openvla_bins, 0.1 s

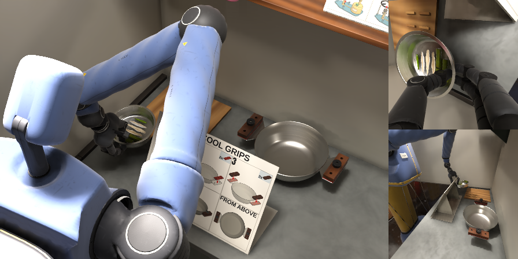R -249 43 1952, 21 33 92, -40 89 -23, 0, tips 0 -12 175, 15 9 177, -15 8 178. Base. Camera 1549, -1 -68 -73

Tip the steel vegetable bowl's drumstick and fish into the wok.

132 121 131 128 129 129 0 128 128 128 128 128 128 128 128 128 128 128 128
